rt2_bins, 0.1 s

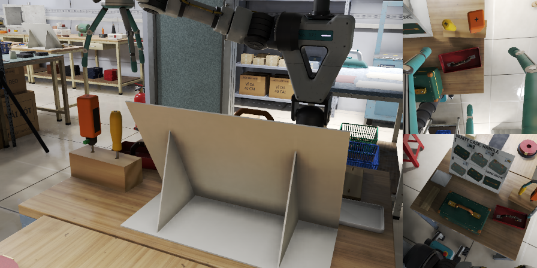R 570 -422 1075, 1 0 -100, -50 -87 0, 175, tips 0 -97 200, 83 48 200, -84 48 200. Camera 1371 242 1222, -84 -43 -32, -46 89 1

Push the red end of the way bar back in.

0 127 128 128 128 128 128 0 128 128 128 128 128 128 128 128 128
